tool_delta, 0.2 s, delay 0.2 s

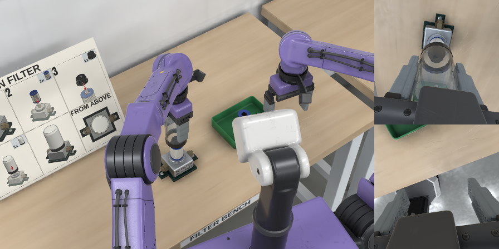R 235 1097 1006, 0 100 0, 92 0 40, 94. L -49 1138 984, 0 100 0, -56 0 83, 56. Base. Camera 1300, -1 75 66, 100 2 0

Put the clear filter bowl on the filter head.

R500500500 L500500537500500500490 B500500500
